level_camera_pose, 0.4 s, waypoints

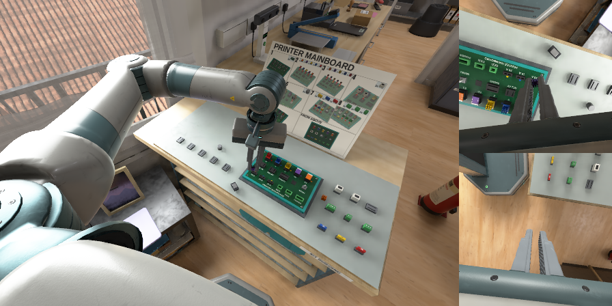R 432 337 32, 0 100 -1, 58 0 81, 13. L 72 500 356, -1 100 0, -98 -1 18, 11. Base. Camera 1425, 0 78 63, 100 0 0
R608584258500600499558500581013 L518625339499600500402499518011 B500500500

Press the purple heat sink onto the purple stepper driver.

L550625340500600500415500553000
